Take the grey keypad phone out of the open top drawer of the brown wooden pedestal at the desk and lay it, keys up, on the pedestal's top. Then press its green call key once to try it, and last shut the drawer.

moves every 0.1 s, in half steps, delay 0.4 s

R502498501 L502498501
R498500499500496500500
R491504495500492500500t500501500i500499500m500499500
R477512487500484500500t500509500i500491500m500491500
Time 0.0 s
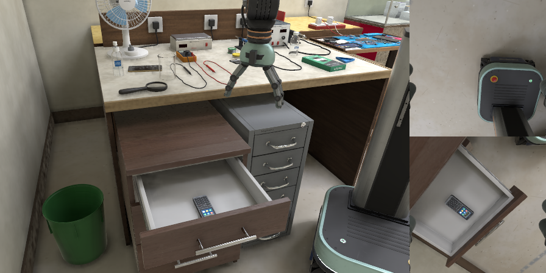C529 R533578450500600500591500457126t500425646i512574647m488574647e544490523 L680578354500600500410500543126t500575645i512426647m488426647e713545422

R465522476499474502500t500512500i500488500m500488500
R456532469499464502500t500511499i500489499m500489499
R450536466499460502500t500508499i500490499m500490499
R447536464502460501500t500506500i500489500m500489500
R449534465501460503500t500506500i500488500m500488500
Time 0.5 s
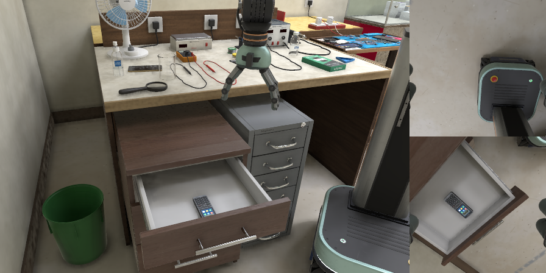C529 R528581448501600500595499468115t500433646i512565647m488565647e549503522 L680578354500600500410500543126t500575645i512426647m488426647e712545422

R447536464499458502500t500506500i500488500m500488500
R446536466499458502500t500507500i500495500m500495500
R449534465501460503500t500508500i500496500m500496500
R452532467501462503500t500508500
R460524473499470502500t500503500i500493500m500493500
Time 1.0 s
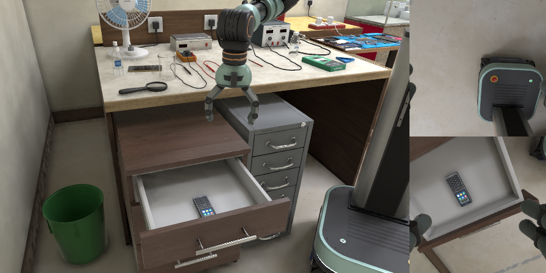C529 R516589439501600500600499499089t500444646i512550647m488550647e556520509 L680578354500600500410500543126t500575645i512426647m488426647e712545422

R473514483499478502500i500499500m500499500
R486506492t500501500i500498500m500498500
R496502498501496503500t500513499i500492499m500492499
Rt500503500i500502500m500502500
R502496501499500502500
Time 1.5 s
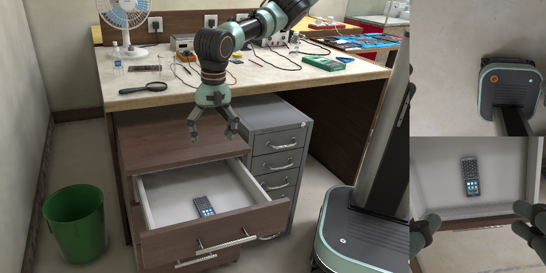C529 R504598430501600500595499530073t500452646i512542647m488542647e558526489 L680578354500600500410500543126t500575645i512426647m488426647e712545422

hold
hold
R502500501t500499500 L502502501
R502510501e499512497 L502512501e501512498
R502522501e499526497 L502524501e501526498
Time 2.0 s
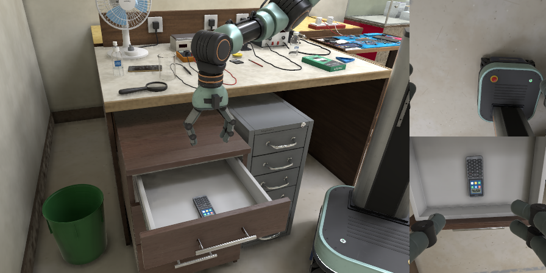C529 R503599430500600500594500534069t500457646i512543647m488543647e558526486 L680578354500600500410500543126t500575645i512426647m488426647e712545422

R502536501e499540497 L504536502e501540498
R502544501e500544496 L503546499e501544498
R502550501e501546494 L502552501e502544501
R502550501e501546494 L502552501e502544501
R502544501e500544496 L502544501e500544500
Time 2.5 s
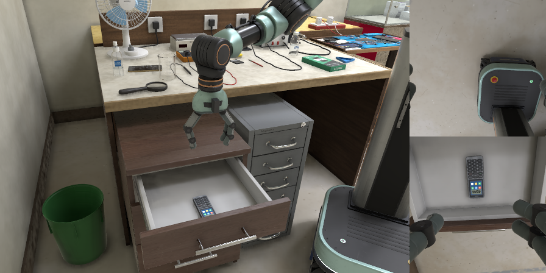C529 R503602430500600500594500534071t500455646i512544647m488544647e558528486 L680582354500600500410500543126t500575645i512426647m488426647e712547422

R502540501e501544498 L502542501e501544498
R502540501e501544498 L502542501e499544497
R502540501e501544498 L502542501e500542500
R502540501e501544498 L502542501e499544497
R502538501e501544498 L502540501e499542497
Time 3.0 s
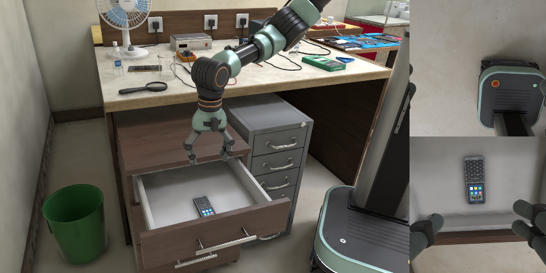C529 R503615430500600500594500534071t500455646i512544647m488544647e558539485 L680594354500600500410500543126t500575645i512426647m488426647e713559423

R502538501e499542497 L502538501e499542497
R502540501e499542497 L502542501e499542497
R502542501e499544497 L502544501e501544498
R502540501e501546498 L502542501e499544497
R502540501e501544498 L502540501e499544497
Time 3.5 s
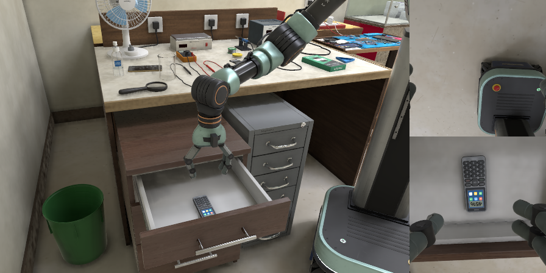C529 R503626430500600500594500534071t500455646i512544647m488544647e558551485 L680605354500600500410500543126t500575645i512426647m488426647e713570423

R502538501e500544500 L503538499e499544497
R502530501e499542502 L502532501e498544495
R502518501e498530504 L502520501e498532495
hold
hold
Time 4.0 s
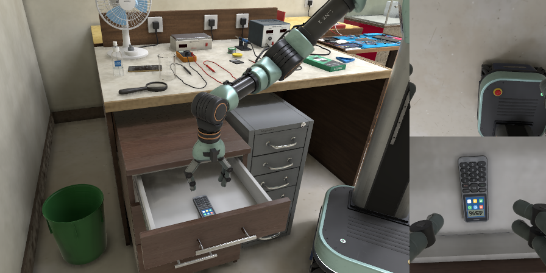C529 R503639430500600500594500534071t500455646i512544647m488544647e558564485 L680618354500600500410500543126t500575645i512426647m488426647e713583423

L502500501
hold
hold
R500510500
R498526499
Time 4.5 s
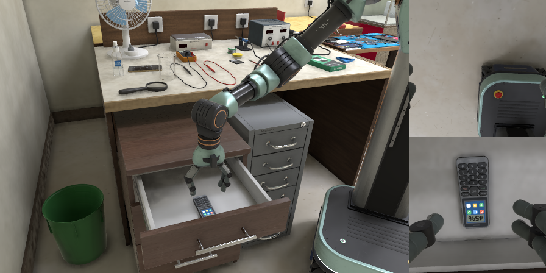C529 R503641430500600500594500534071t500455646i512544647m488544647e557568486 L680620354500600500410500543126t500575645i512426647m488426647e712587422

R496552500
R494568499
R498564499
R500552500
R499532502
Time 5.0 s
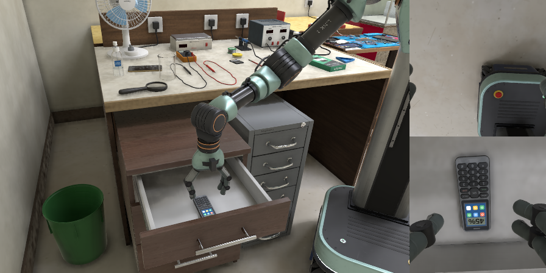C529 R502647430500600500594500534072t500455646i512544647m488544647e558569482 L680620354500600500410500543126t500575645i512426647m488426647e712587422

R502522501
hold
hold
hold
R502500501
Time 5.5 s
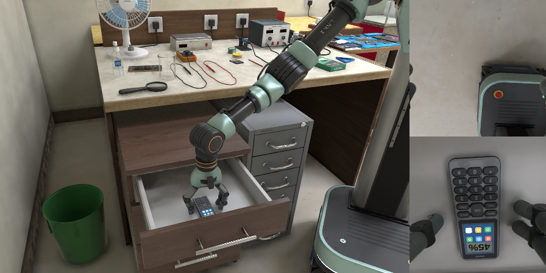C529 R501659430500600500594500534072t500455646i512544647m488544647e559568474 L680620354500600500410500543126t500575645i512426647m488426647e712587422

R502498501t500504500i500496500m500496500
Rt500505500i500495500m500495500
hold
R501498503t500505500i500495500m500495500
Rt500505500i500495500m500495500
Rt500505500i500495500m500495500
R502498501t500505500i500495500m500495500
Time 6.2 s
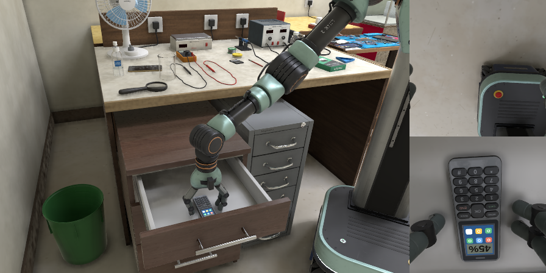C529 R501659429500600500594500534067t500458646i512542646m488542646e559568473 L680620354500600500410500543126t500575645i512426647m488426647e712588422

Rt500505500i500495500m500495500
Rt500505500i500495500m500495500
Rt500505500i500495500m500495500
Rt500505500i500495500m500495500
Rt500505500i500495500m500495500
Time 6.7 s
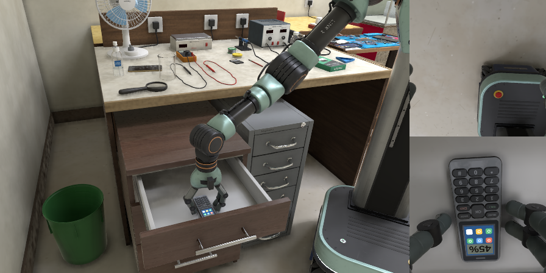C529 R501659430500600500594500534053t500465646i512535646m488535646e559568474 L680620354500600500410500543126t500575645i512426647m488426647e712587422

Rt500504499i500498500m500498500
Rt500513496i500492498m500492498
Rt500521493i500486496m500486496
R502496501t500522493i500484496m500484496
R502484501t500522493i500483496m500483496
R500466500
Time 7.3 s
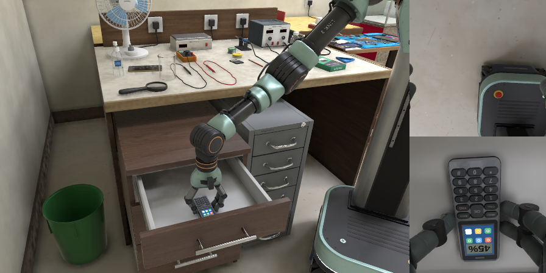C529 R501659430500600500594500534044t500469646i512530647m488530647e559568474 L680620354500600500410500543126t500575645i512426647m488426647e712587422

R500438500500508500500
R502414501500518500500
R499394506500526500500
R495390513500530500500
R485400528500532500500
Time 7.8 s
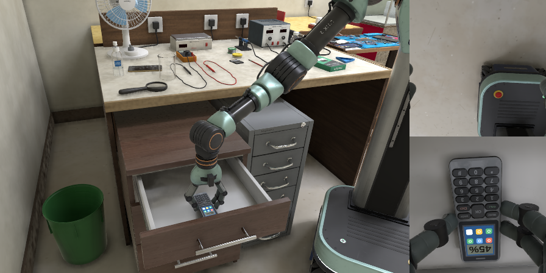C529 R501655430500600500594500533041t500471645i512530646m488530646e559569476 L680620354500600500410500543126t500575645i512426647m488426647e712588422

R474418547500534500500
R462442568500536500500
R455466582498536499500
R446482594498534499500
R444492597501532498500
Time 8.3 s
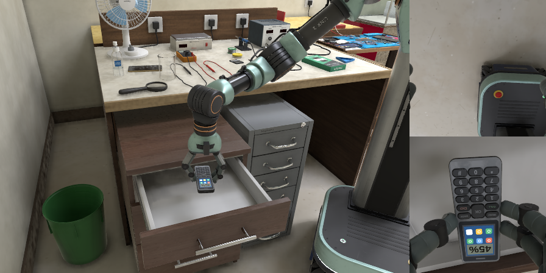C529 R499630434499600500600501509041t500471645i512530646m488530646e554565490 L680620354500600500410500543126t500575645i512426647m488426647e712587422

R443496599501530498500
R447496596500530500500
R449496593499528502500
R453496586501526503500
R468496562502518501500
